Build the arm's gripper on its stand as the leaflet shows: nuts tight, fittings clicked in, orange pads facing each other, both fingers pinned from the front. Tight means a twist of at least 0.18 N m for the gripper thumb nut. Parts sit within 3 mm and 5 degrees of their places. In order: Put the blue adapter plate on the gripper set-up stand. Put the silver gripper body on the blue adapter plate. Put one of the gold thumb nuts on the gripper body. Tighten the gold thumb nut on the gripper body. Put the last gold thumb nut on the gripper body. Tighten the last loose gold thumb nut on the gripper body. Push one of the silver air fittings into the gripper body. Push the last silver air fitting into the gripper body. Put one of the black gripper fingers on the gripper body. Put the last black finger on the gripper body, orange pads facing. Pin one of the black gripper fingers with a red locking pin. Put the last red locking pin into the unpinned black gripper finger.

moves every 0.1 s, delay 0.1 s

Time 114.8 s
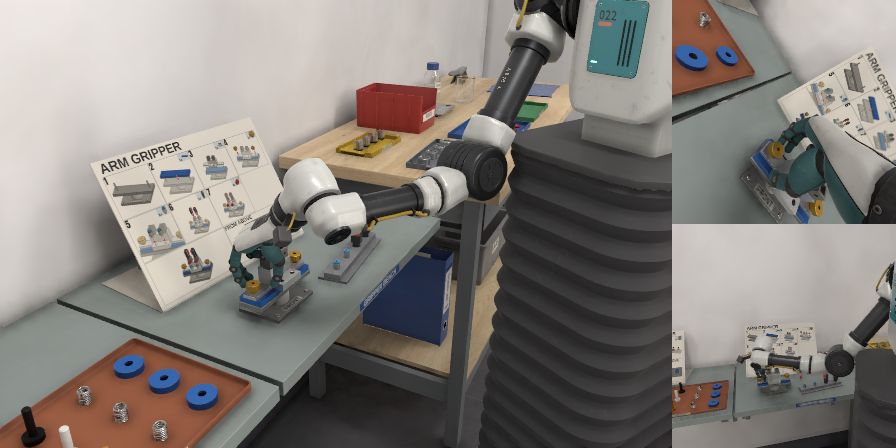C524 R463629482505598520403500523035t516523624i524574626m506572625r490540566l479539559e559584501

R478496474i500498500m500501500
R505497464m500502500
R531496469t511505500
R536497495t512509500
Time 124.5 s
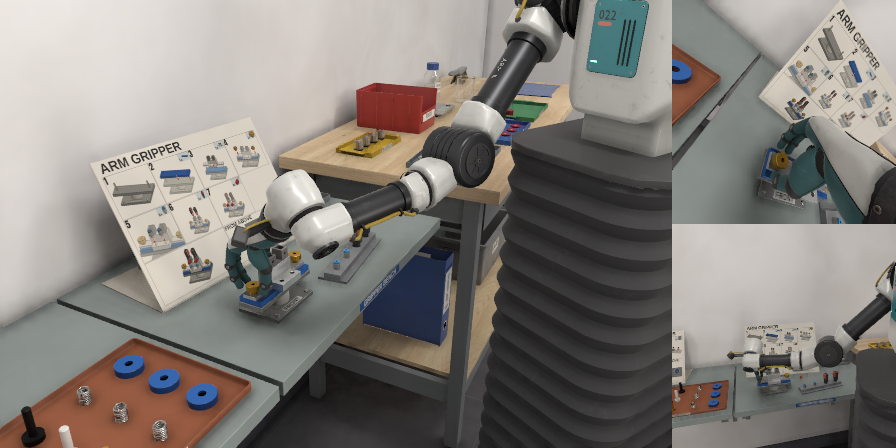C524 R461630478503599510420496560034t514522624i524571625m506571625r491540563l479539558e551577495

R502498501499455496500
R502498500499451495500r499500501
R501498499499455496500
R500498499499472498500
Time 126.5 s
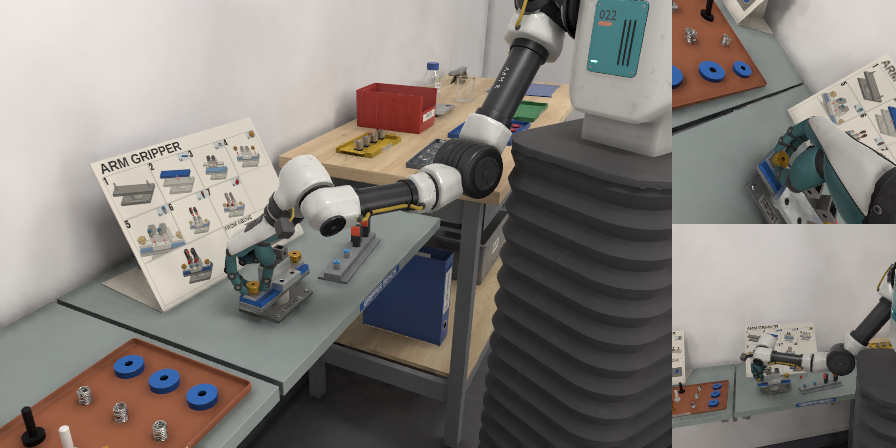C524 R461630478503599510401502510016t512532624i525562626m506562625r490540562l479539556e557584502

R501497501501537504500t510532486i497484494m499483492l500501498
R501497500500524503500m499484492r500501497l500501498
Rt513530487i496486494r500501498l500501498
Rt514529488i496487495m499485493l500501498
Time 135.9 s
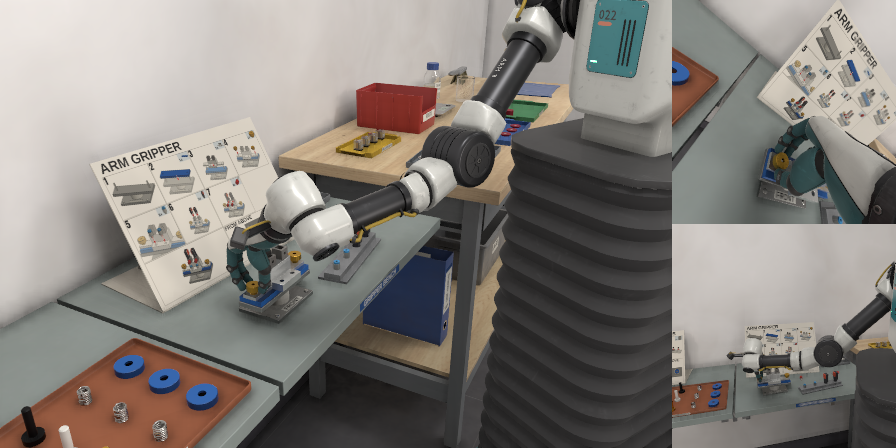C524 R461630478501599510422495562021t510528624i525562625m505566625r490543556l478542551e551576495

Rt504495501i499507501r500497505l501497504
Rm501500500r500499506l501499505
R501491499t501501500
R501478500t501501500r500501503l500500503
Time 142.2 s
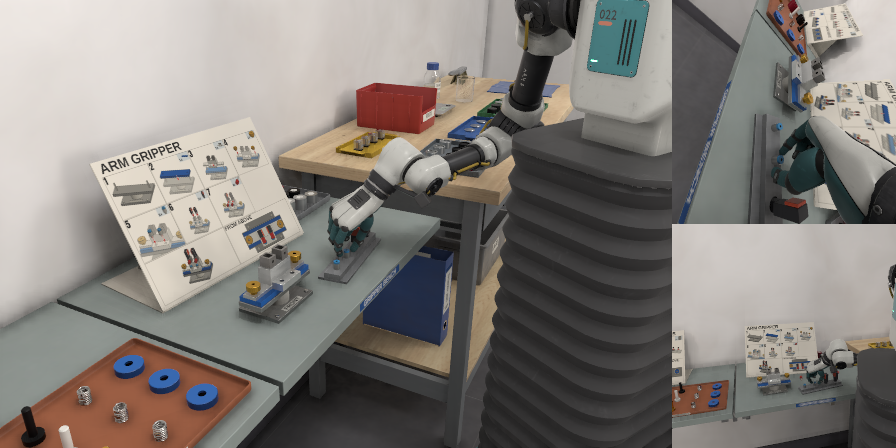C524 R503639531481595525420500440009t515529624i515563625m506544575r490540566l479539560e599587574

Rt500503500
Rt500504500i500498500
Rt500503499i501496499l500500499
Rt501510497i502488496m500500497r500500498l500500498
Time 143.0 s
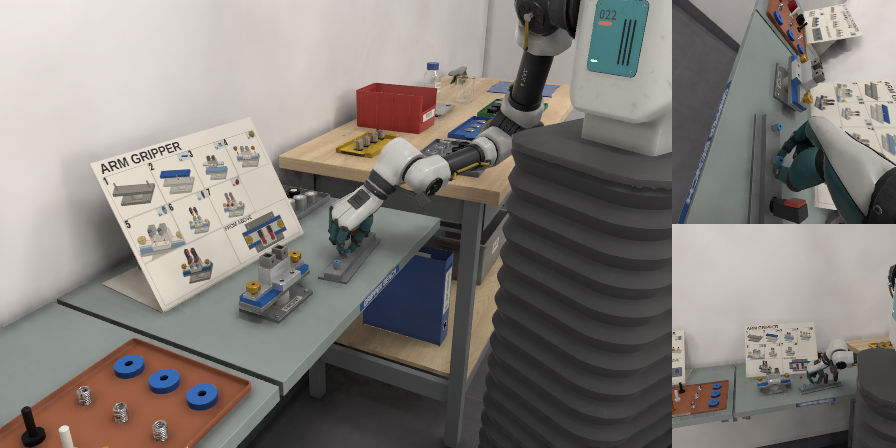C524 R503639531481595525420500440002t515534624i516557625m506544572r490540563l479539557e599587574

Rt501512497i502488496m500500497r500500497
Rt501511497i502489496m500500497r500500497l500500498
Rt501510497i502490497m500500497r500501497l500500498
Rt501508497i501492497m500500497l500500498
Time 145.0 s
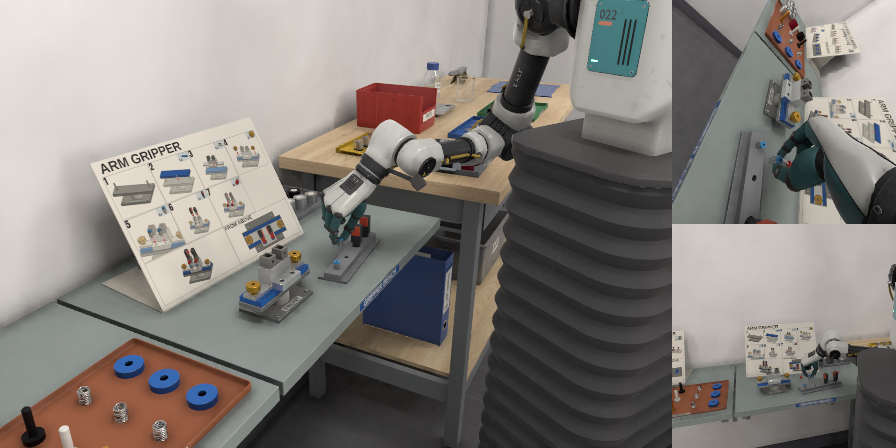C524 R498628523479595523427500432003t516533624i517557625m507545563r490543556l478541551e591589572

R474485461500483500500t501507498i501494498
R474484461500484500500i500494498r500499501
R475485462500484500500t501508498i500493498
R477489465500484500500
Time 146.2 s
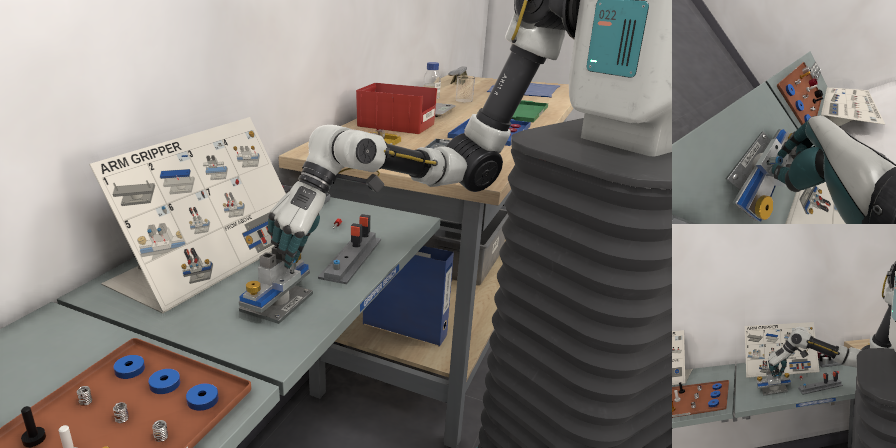C524 R477624493472595512464501407003t516533624i516557626m507544565r490542558l479540553e568594540

Rt501505499i501496499m500500501r500499501
R501498500t501507498i501495498
R502498500i501494498
Rt500505499
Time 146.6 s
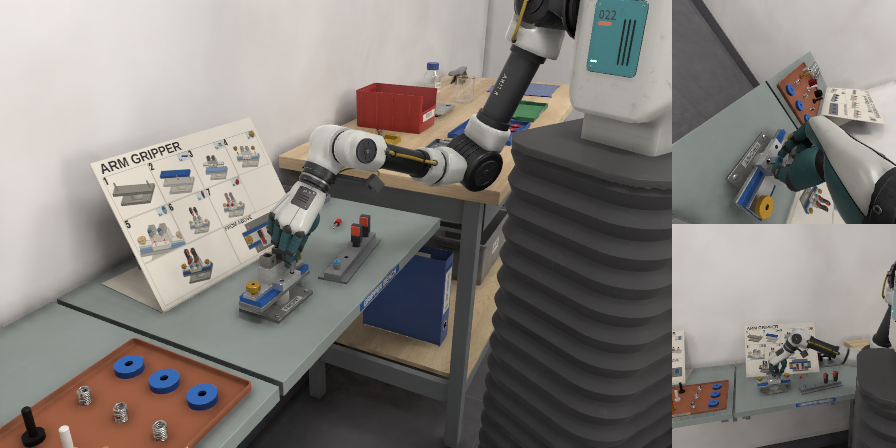C524 R477624493472595512464501407003t516533624i516558625m507544566r490542559l478540553e568594541

Rt500507498i501492498m500500499r500501499
Rt500509498i501491498m500501498r500501498l500501499
Rt501508498i501492498m500501498l500501498
R500499500501500500500t501506499i501494498
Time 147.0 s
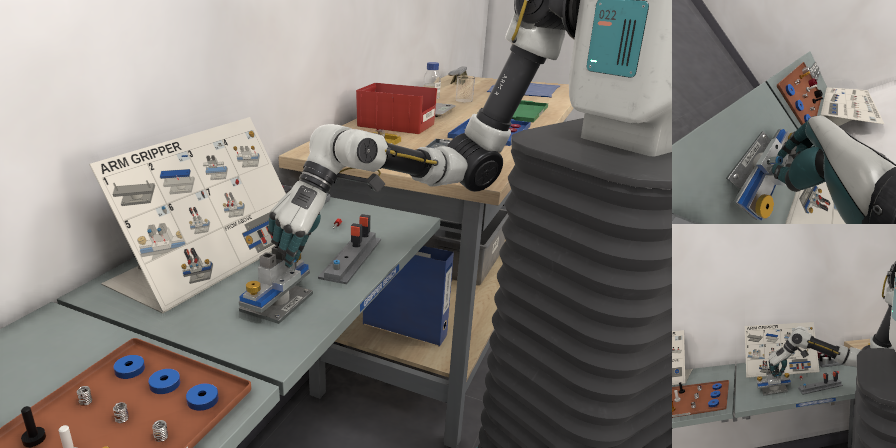C524 R477624493472595512464501407003t516533624i516557626m507544565r490542558l478541553e568594541

R499500500503500499500t501504499i501495498l501500500
R498500500503500499500t500503499i500497499m500499502r500499502l501499502
R499500499t500503499i500498499m500499503r500499503l501499503
R500501500t500502499m500499504r500499503l500499503
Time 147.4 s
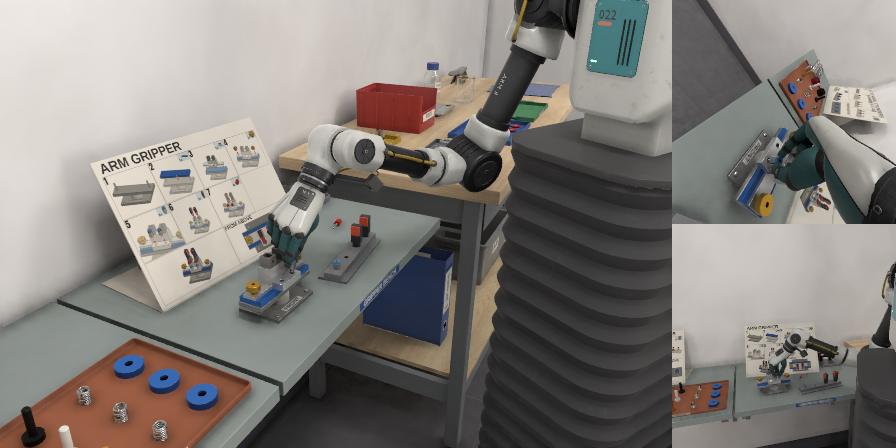C524 R476625493473595514464504407004t516533624i516557626m507545565r490542558l479541552e567594539

R501501500i500498500m500500504r500499503l500499503
R501501500t500503499
R501502500t500507499i501494498m500500501
Rt500505499i501494498m500500498r499501499l500501499
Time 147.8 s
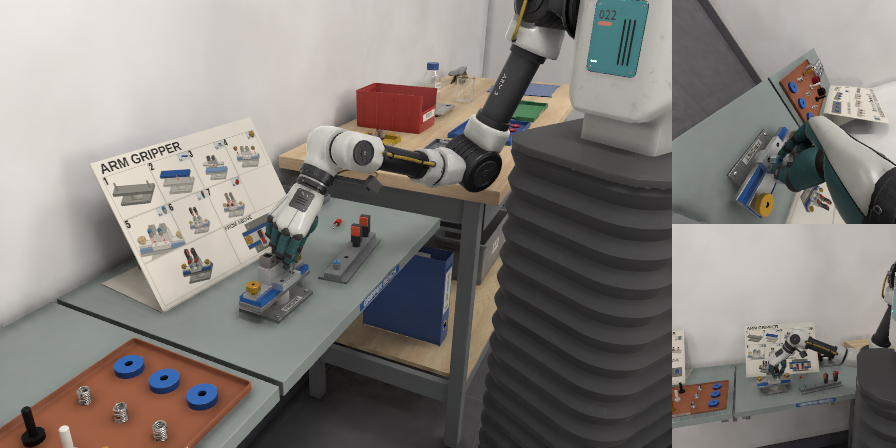C524 R476626493473595514464504407003t516533624i516558626m507544570r490541562l479539556e567594539

Rt500503499i501496498
Rt500502499i500497499m500500499r500500499
Rt500502500m500500501r500500501l501500500
Rt501505499i501494499
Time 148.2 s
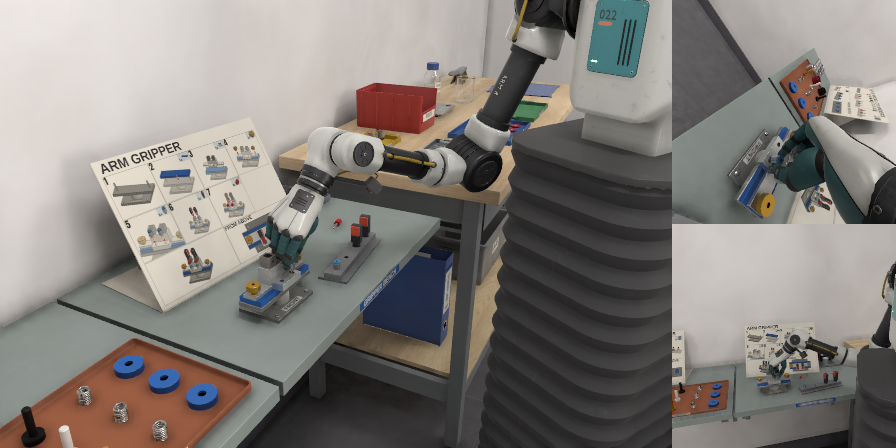C524 R476626493473595514464504407003t516533624i516558625m507544568r490541561l478540555e567594539

R501499499t501510498i502490497m500500499r500500499l500500499
R501497499t500508498i501491497m500500497r500500497l500500498
R501495499t500505499i501494498
R501493500t500504499i500496499r500501498
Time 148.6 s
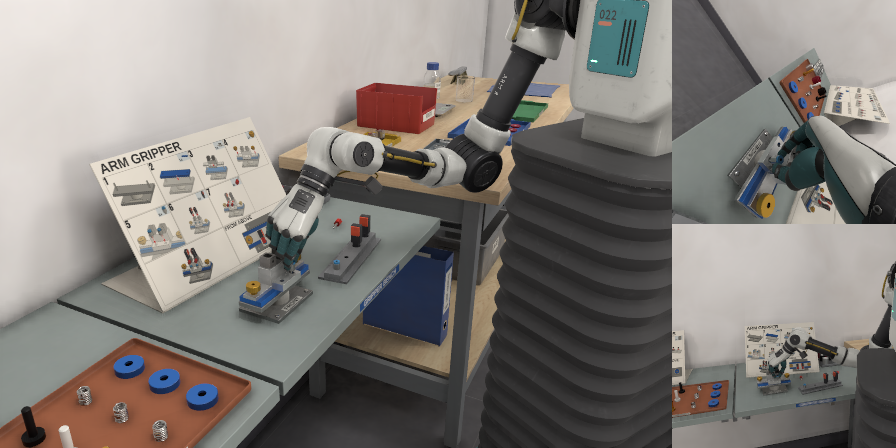C524 R476626493473595514464504407002t516533624i516557626m507544568r490541560l478540555e567594539

R501494499t500503499i500497499m499500500r500501500
Rt500502499i500498499m499500502r500500502l500500501
Rm500500503r500499503l500500502
Rt500502500m500500503r500499503l501499502
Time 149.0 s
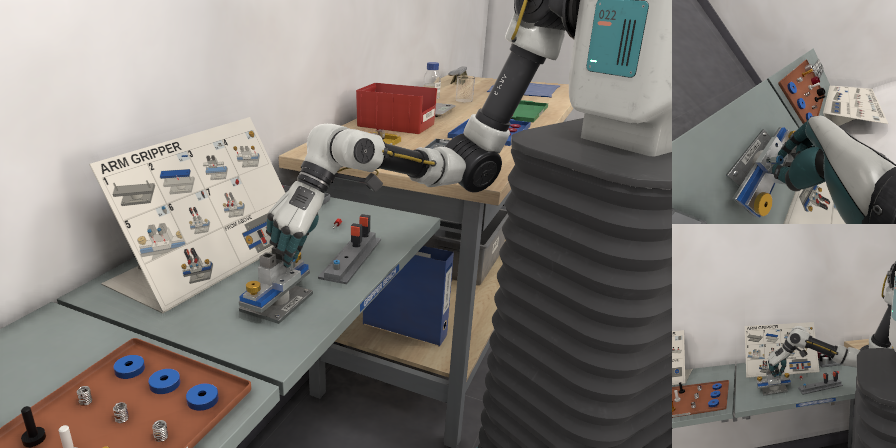C524 R476624493473595514464504407003t515533624i516558626m506544567r490542560l478540554e567594539

Rt500503499i500497499l501499502
R500499500499500498500t501506498i501494498r499500500l501500500
R500500500497500496500i501495499m500500498r500501498l500501499
R500502500496500497500i501494499l500501498
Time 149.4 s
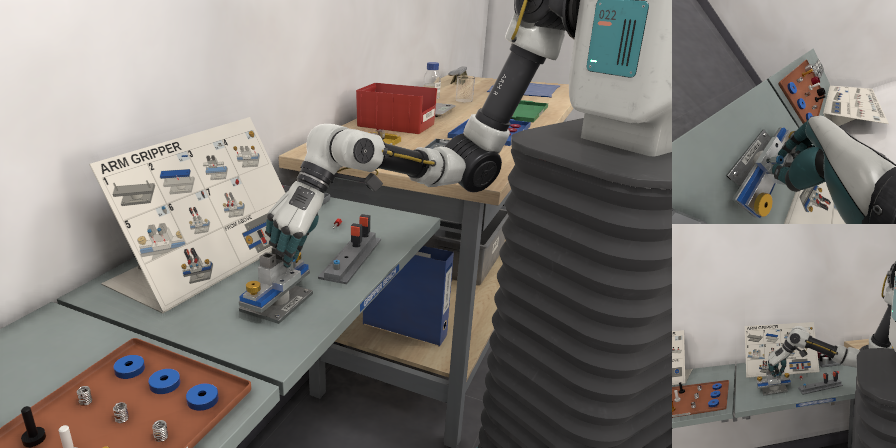C524 R476625493474595514464504407003t516533624i516558625m506544570r490541562l479539556e566594539

R501503500t500509498i501491497m500500497r500501497l500501498
R501503500t500508498m500500497l500501498
R501501499t500506499i501493498m500500497r500501497l500501498
R501501499t501504499i501495498m500500499r500500499l500500499
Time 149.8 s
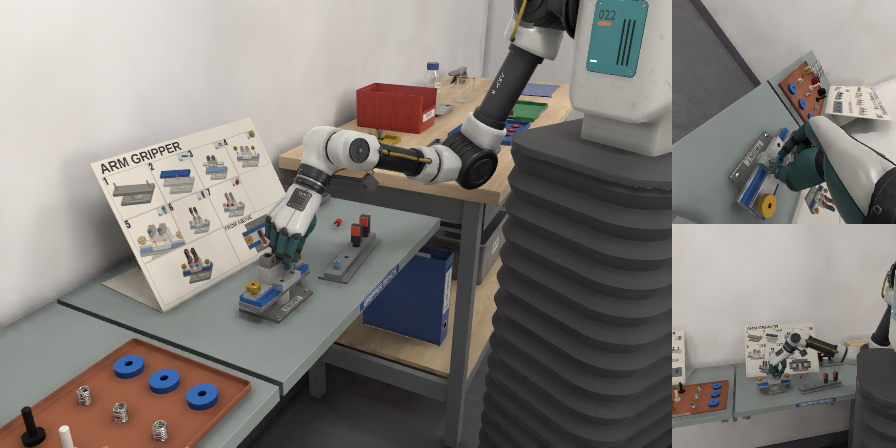C524 R476626493476597511464501407002t515534624i516557625m506544567r490542559l478541554e566593541

Ri501496499m500500501r500500501l501499501
Rt501503499i501497499m500500502r500499502
Ri500497499m500500503r500499502l501499502
Rt501502500r500499502
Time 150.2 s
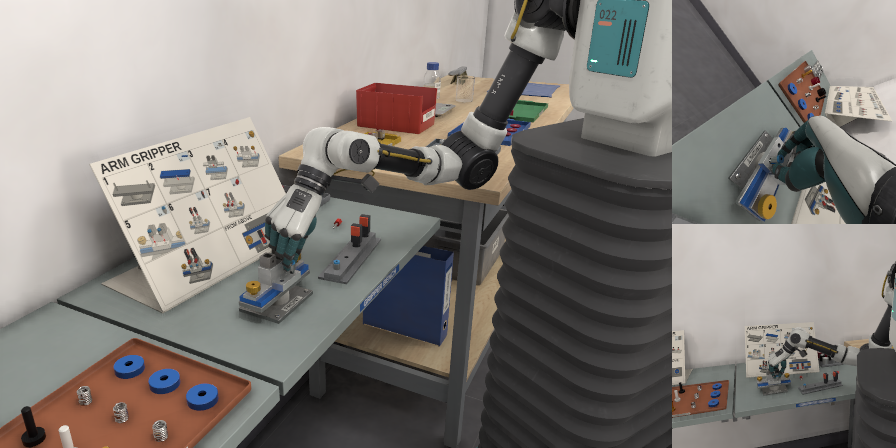C524 R476626493476597510464501407003t515533624i516558626m506544566r490542559l479541553e566593541

R502499500t501503500i501495499l500500501
R502497500t501506499i501493498m500500499r500501500
R501495500i501494498r500501499l500501499
R500494499t500504499i500496499
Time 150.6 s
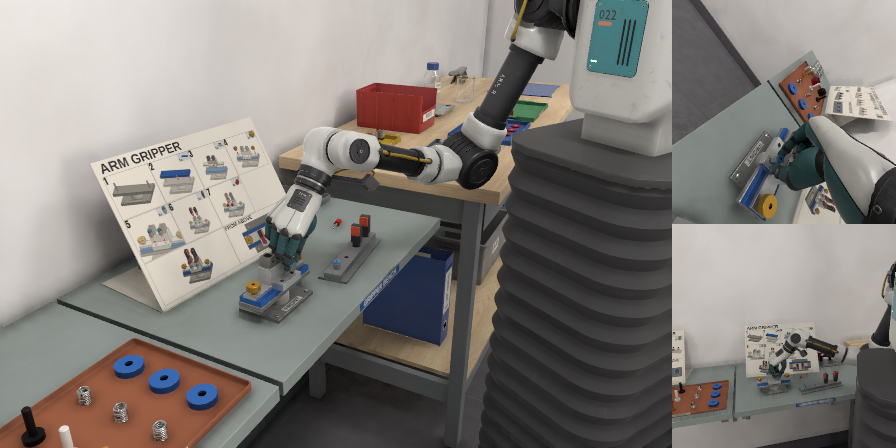C524 R476626493476597511464501407002t516533624i516557626m506544568r490541561l479540555e566593541

R500494499t500503499i500497499
Rt500502499i500498499m500500501r500499501l500499501
Rm500499502r500499502l500499502
Rt500501500m500499503r500499502
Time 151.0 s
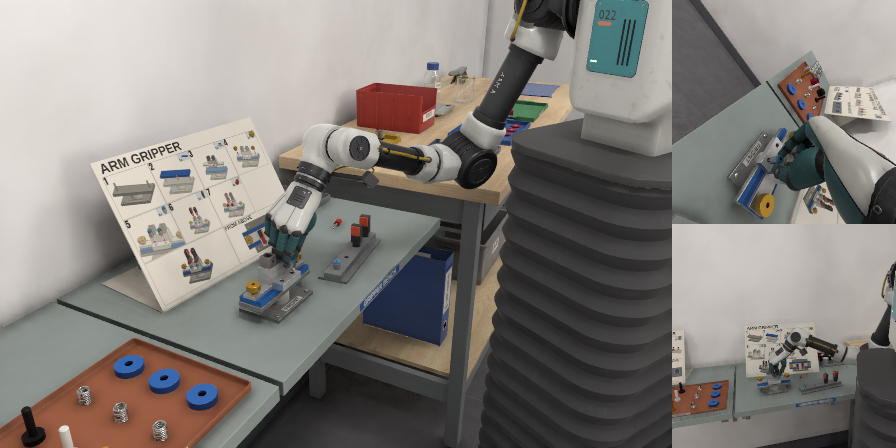C524 R476625493476597511464501407003t516533624i516557625m506544568r490542560l479541554e565593542

Rt500504499i500496499l501500502
R501498499499501500500t501505499m500501500l501500500
R501499500496503501500m500501499r500500499
R501499500494504502500m500500498l500500499
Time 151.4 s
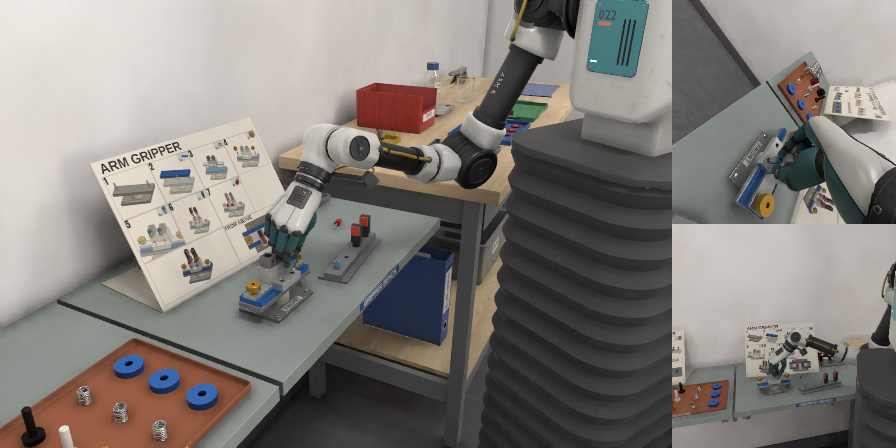C524 R476625493476597510464501407003t516533624i516557625m506543571r490541562l479540557e565593542

R501500501493504502500t500504499
R501500500495504501500t500503499
R501500500498502501500i501497499
R501500499t500502500i500498500m500500501
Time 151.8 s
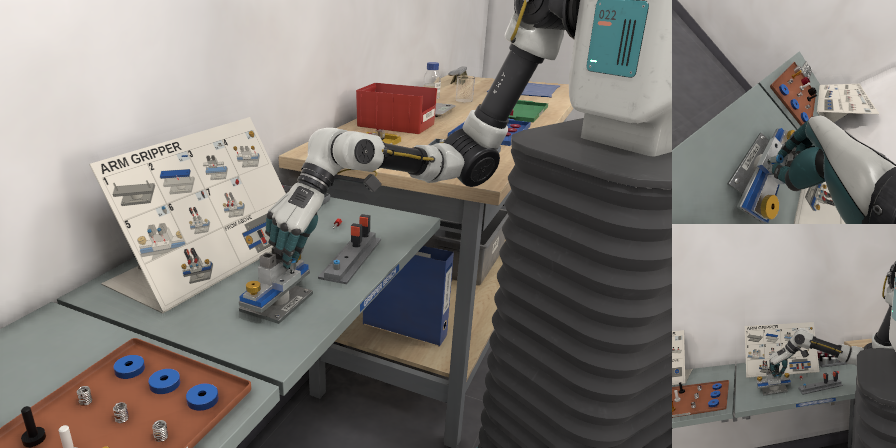C524 R476625493475597503458492410002t516533624i516557625m507544569r490541561l479540556e568593546

R500501499r500500501l500500501
R500502499t500503499
R501502499t500502499m500500501
Rm500500502r500500501
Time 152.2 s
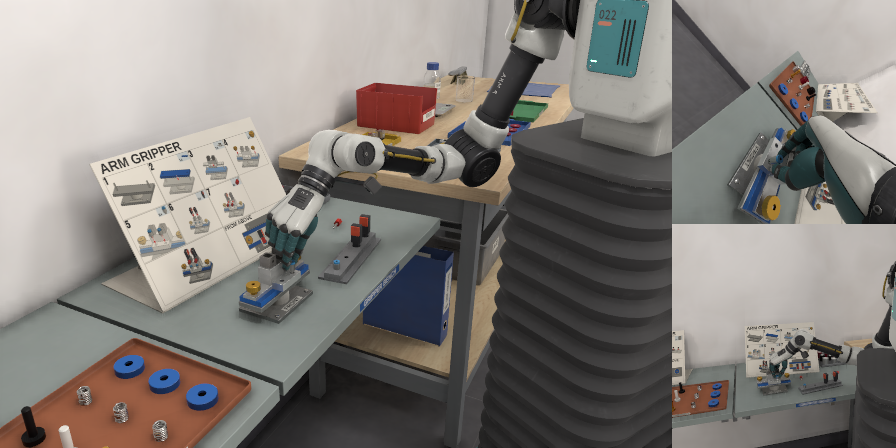C524 R476626493474597503458492410003t516533625i516558626m507544569r490541562l479540556e568593546

Ri500498499l501500501
Rt499501500r500500501
Rm500500501r500500501
Rt500501500i500499500l500500501
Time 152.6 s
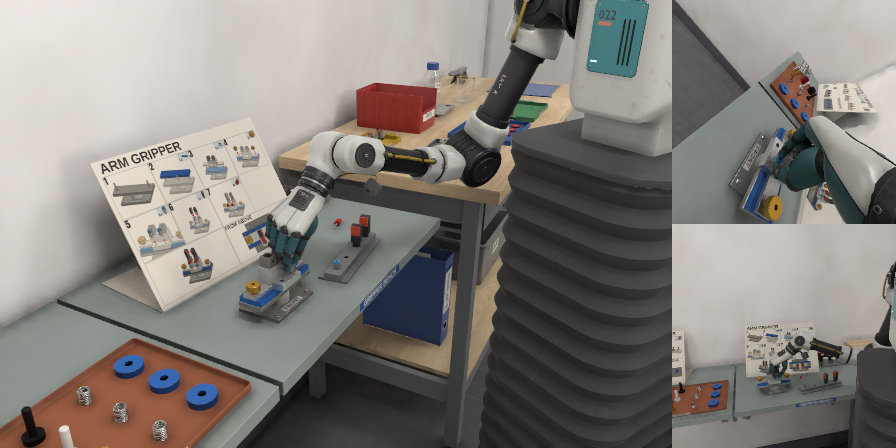C524 R476627493474597503458492410003t516533624i516557626m507544571r490541563l479540557e568593546

R500499500r500500501
R501501500m500500501
R501503499
R501505499
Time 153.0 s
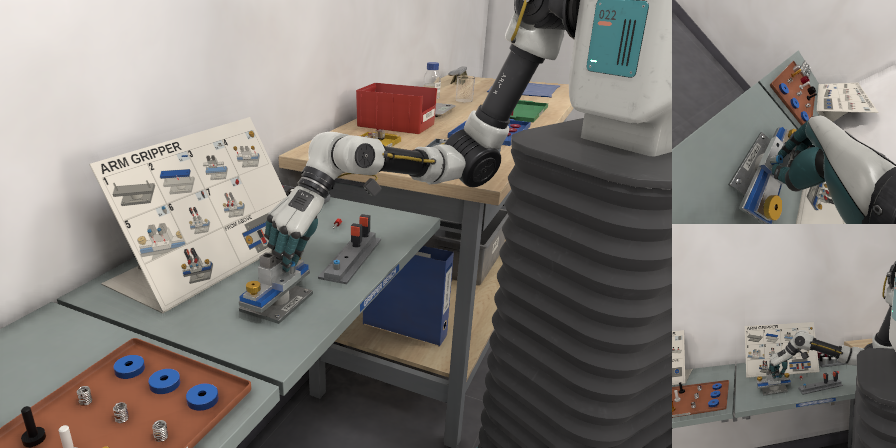C524 R476627493474597503458492410004t515532624i516558626m507544572r490541564l479540558e568593546

R501505499
hold
hold
R501498499r500500501
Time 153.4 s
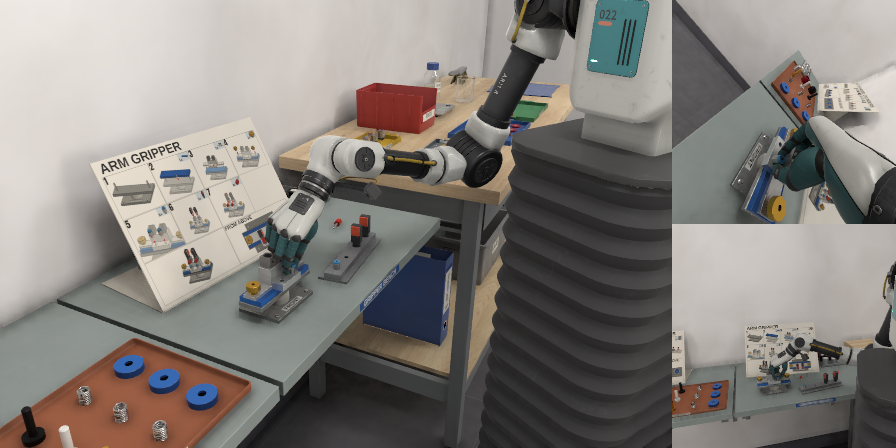C524 R476629493474597503458491410003t515532624i516557626m507544573r490541564l479540558e569594545

R501495499
R501495499
hold
hold
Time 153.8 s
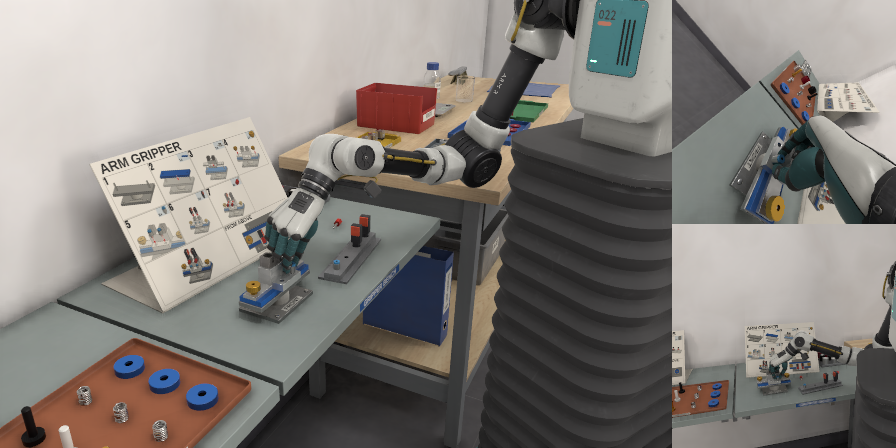C524 R476628493474597503458492410003t515532624i516558626m507544573r490541565l479540558e569594545

hold
Rt500501500
Rt500499500i500501500
Rt500497500i500503500
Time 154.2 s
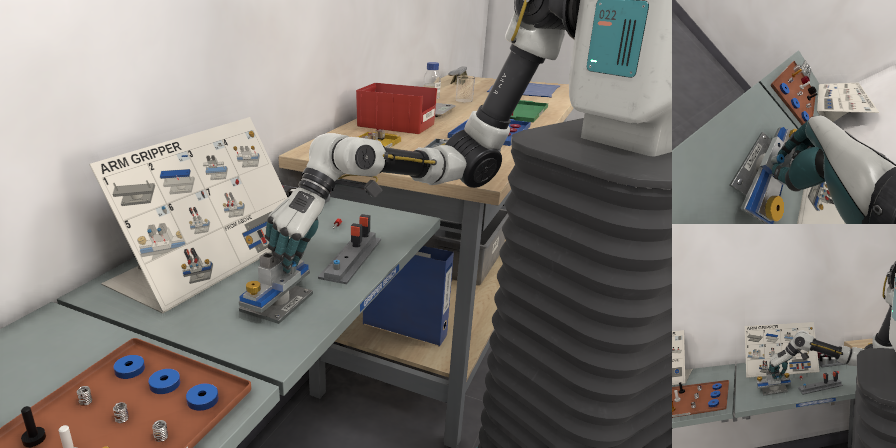C524 R476628493474597503458492410004t515532625i516558626m507544573r490541565l479540558e569594545

Rt500495500i499505500
Ri499507500
Rt500499500m500500501l500500501
Rt500501500i500503500r500500501
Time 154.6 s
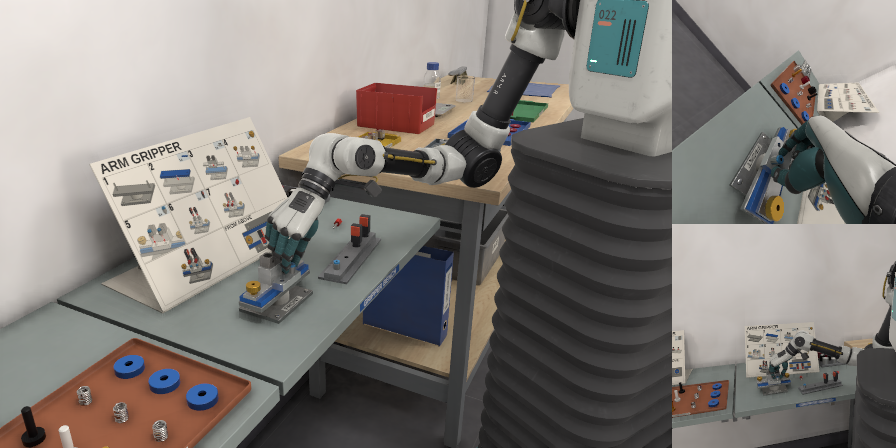C524 R476628493474597503458492410010t515528625i515562626m507544573r490541565l479540558e569594545

Rl500499501
R501496499
R501492499
R500489499i500500499
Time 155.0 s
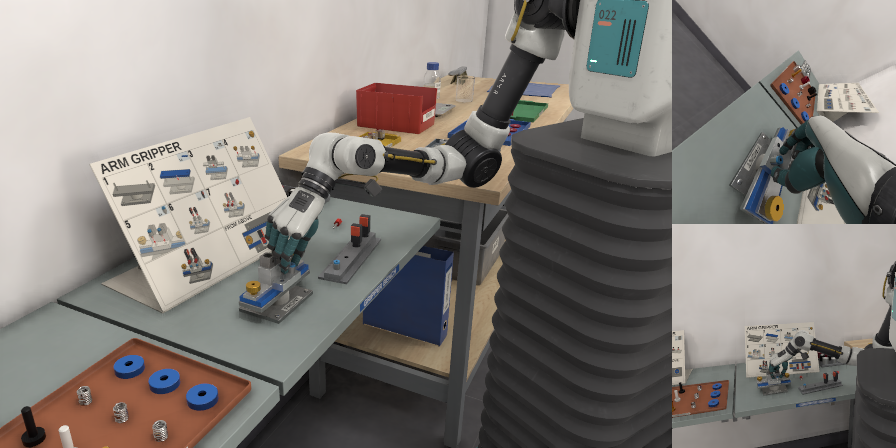C524 R476627493474597503458492410011t515529625i515565626m507544574r491540566l479539559e569594546

R500488500
R504490504503501501500
R510495510509502502500
R511499510509502502500
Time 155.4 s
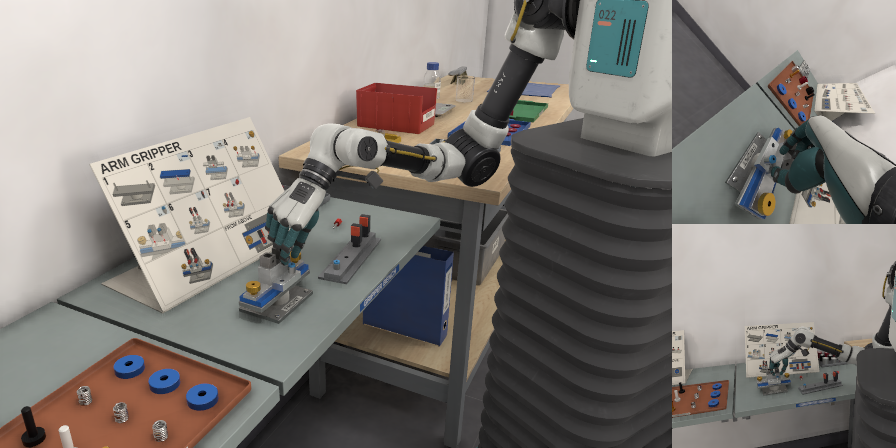C524 R477623495474596506457494410011t515529625i515565625m507544574r491540566l479539559e568593546

R506501505505501501500
R501503501
R500505500
R501504499
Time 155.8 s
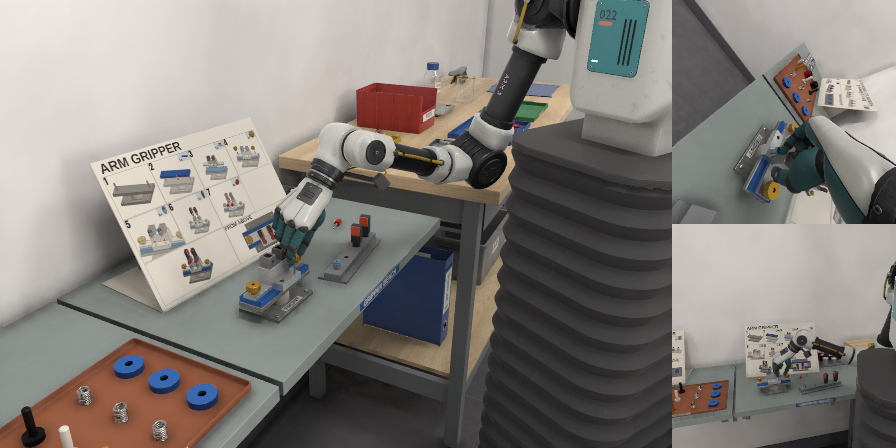C524 R479624497472595513456499410011t515529625i515565625m507544574r491540566l479539559e571594545

R501503500
R501500500i500501501
R501496500
R500494500
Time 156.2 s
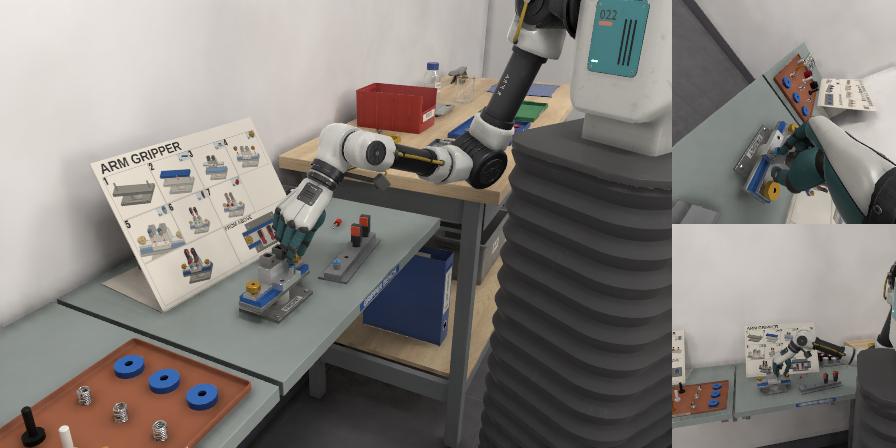C524 R479624497472595513456499410011t515529625i515565625m507544574r491540566l479539559e571594545

R500495499
hold
hold
Rt500499500i500501500
Rt500496500i500503500
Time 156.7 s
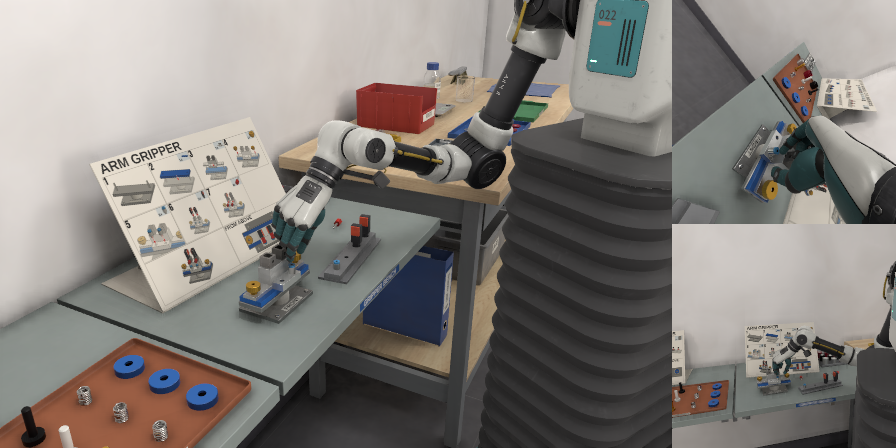C524 R479623497472595513456500410011t515529625i515565626m507544574r491540566l479539559e571594545

hold
Rt500498500
hold
R501491500
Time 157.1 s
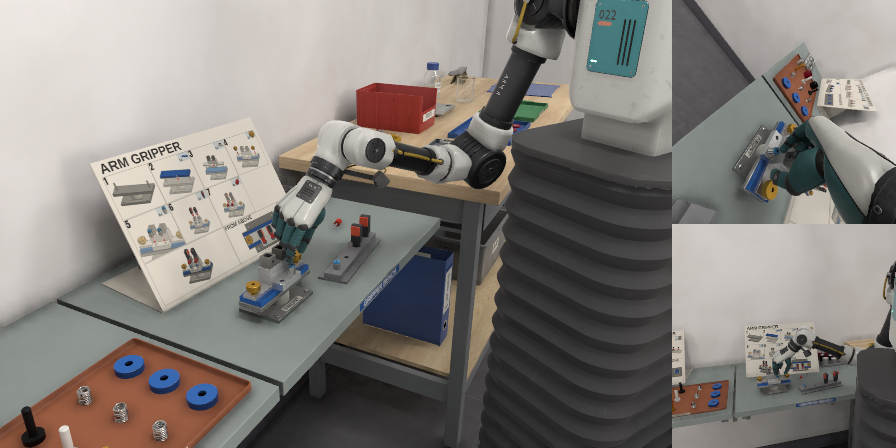C524 R479623497472595513456500410016t515525625i515568626m507544574r491540566l479539559e571594545

R501481500
R507479507
R518485519500499500500
R527496529501498500500
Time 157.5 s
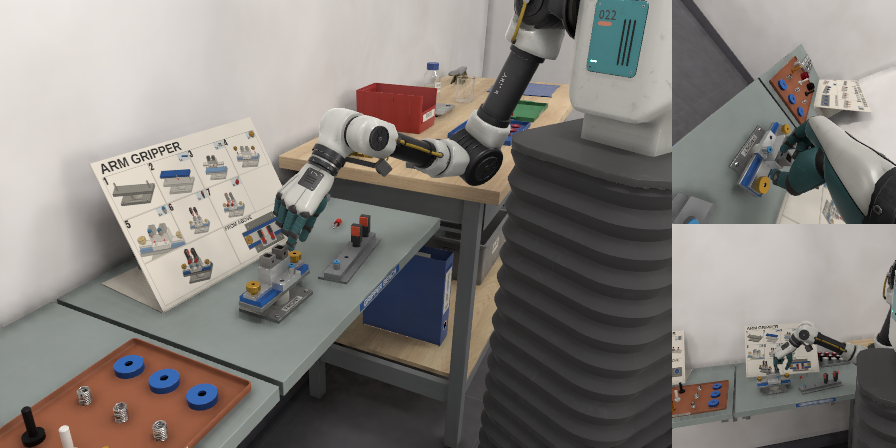C524 R481617500472595513456500410016t515525625i515568626m507544574r491540566l479539559e570593548

R532506533500497500500
R531513531500497500500
R528516527
R520520519500499499500
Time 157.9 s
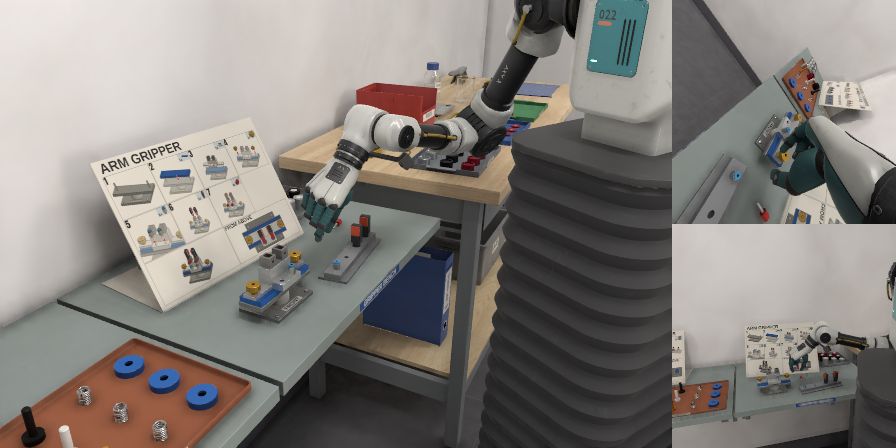C524 R493620513471595512459500409016t515525625i515568626m507544574r491540566l479539559e577586573

R512525511
R504520504
R501509500
R500501499
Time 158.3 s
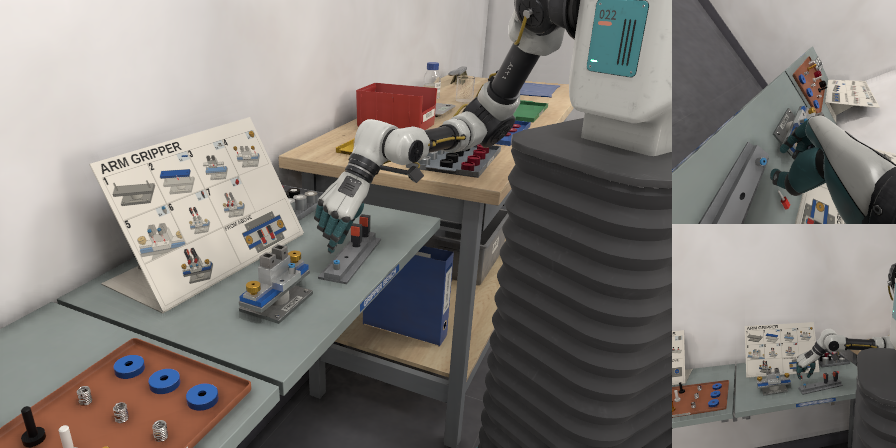C524 R498629518472595512460500408016t515525625i515568626m507544574r491540566l479539559e584582580

hold
hold
R500506499
R500518499
R500523499500500501500
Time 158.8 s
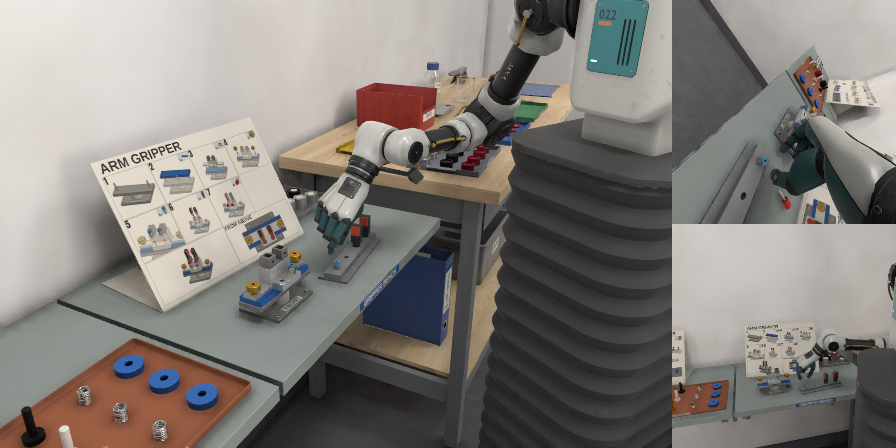C524 R497630518472595512460500408016t515525625i515568626m507544574r491540566l479539559e584583580

R500520499
R500513499
hold
hold
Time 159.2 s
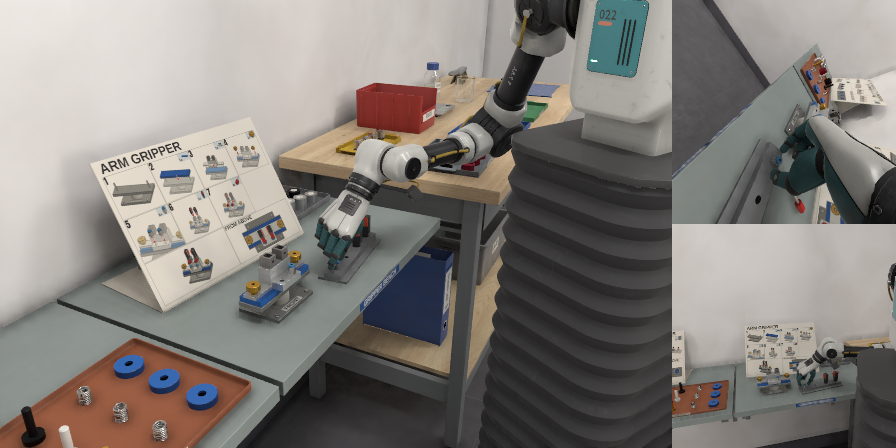C524 R497639518472595512460500408016t515525625i515568626m507544574r491540566l479539559e587587575

hold
R501499499
Rt500506500i500495500
hold
Rt500506500i500494500
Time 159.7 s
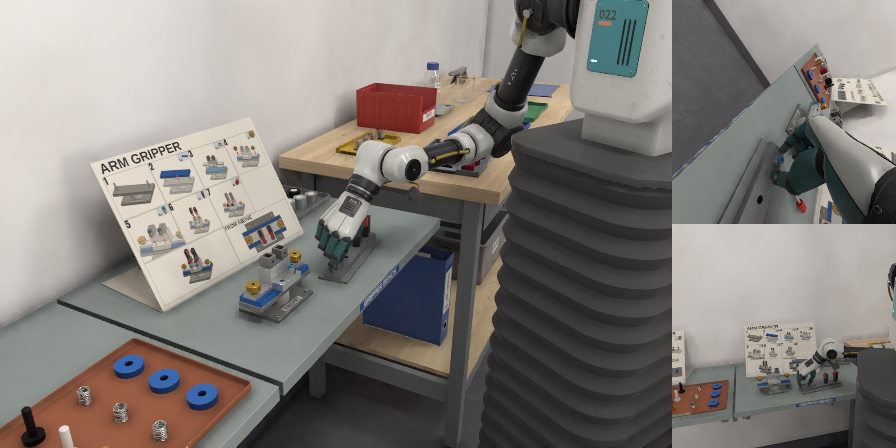C524 R498639518471595512460500408014t515527625i515567626m507544574r491540566l479539559e588587575

hold
Rt500510497i501490497m500500499r500500499l500500499
Rt500501499i500498499m499500500r499500500l500501500
Rt501509497i502491497m500500499r500500499l500501499
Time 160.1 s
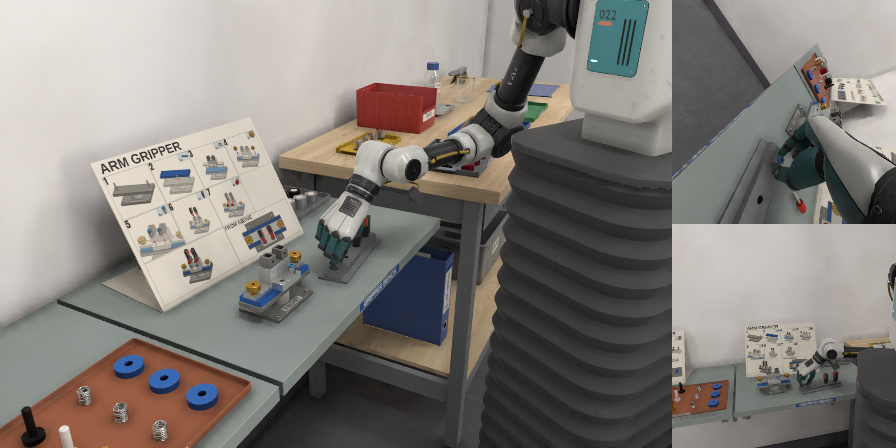C524 R498639518471595512460500408003t515534624i516560625m507544574r491540566l479539559e588587575

Rt502517494i503483494m500500497r500500497l501500497
Rt503527489i505474488l501500497
Rt503528488i505473487m500500497r500500497
Rt503526489i505475488m500500497r500500497l500500498
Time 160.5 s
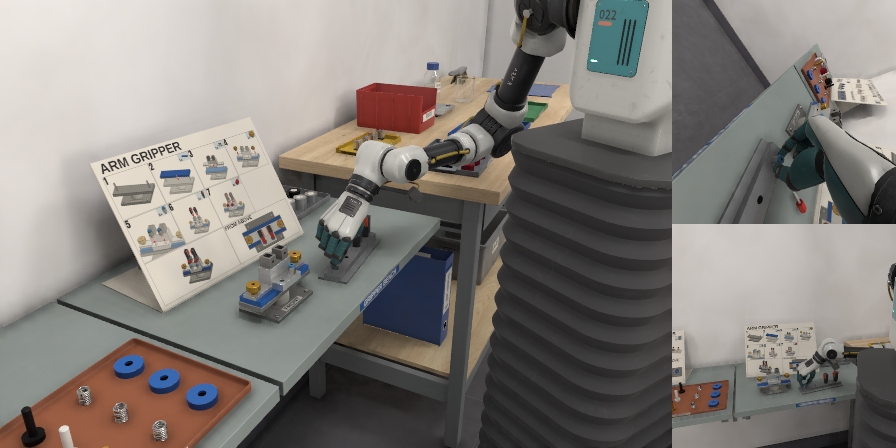C524 R498639518471595512460500408001t515535623i516558625m506544571r490540564l479539557e588587575

R500498499t503522491i504479491m500500497l500500498
R500495499t503520492i504481492m500500497r500500497l500501498
R500491499t502517493i503483493m500500497l501501498
R500486499t502515495i501484494m500500497r500501497l500501498
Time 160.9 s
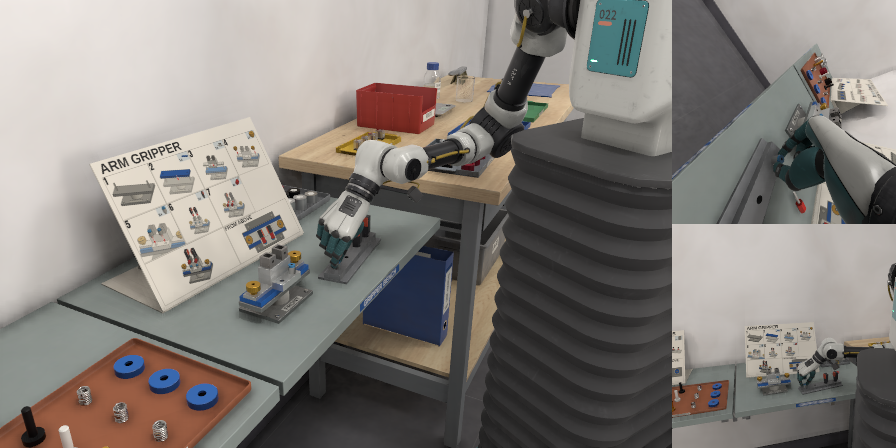C524 R497639518471595512460500408000t515536623i518558625m507544567r490540560l479540554e587586575

R499482496t503513496i499486495m500500497l500501498
R493478485500503499500t503513496i501487495
R487476473500507499500t503512496i501488495m500501498r499501499l500501499
R481476461500510499500t503511497i501489496
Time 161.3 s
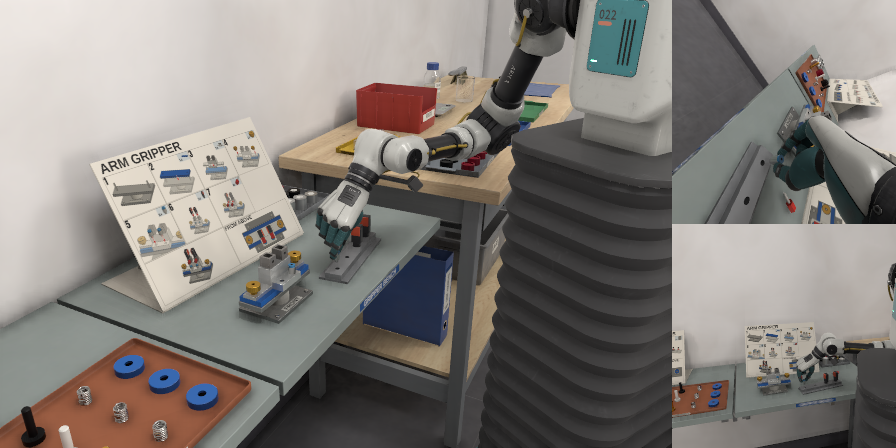C524 R496632516472595512459500409001t515535624i517558625m507544564r491541557l479541552e585586575

R477478454500512499500t502510497i501490497r499501499
R473480453500511499500t502513496i502488496r500501499
R470482457501509500500
R465484462t501512496
